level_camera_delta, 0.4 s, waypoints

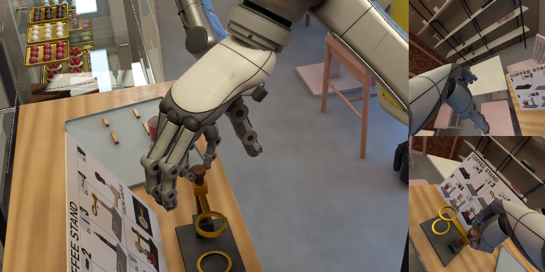R -60 707 883, 0 100 0, -81 0 -58, 26, tips 15 28 134, 26 71 135, 7 70 135, -11 43 71. L -25 393 497, 0 100 0, 83 0 56, 104, tips 9 10 133, 25 -112 135, 7 -113 135, -11 -113 131. Base. Camera 899, -4 58 81, 100 7 0

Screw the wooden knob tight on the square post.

R499501500500572500482t501516496i499493498m500493497r500500495 L500500499500500500500 B500500500
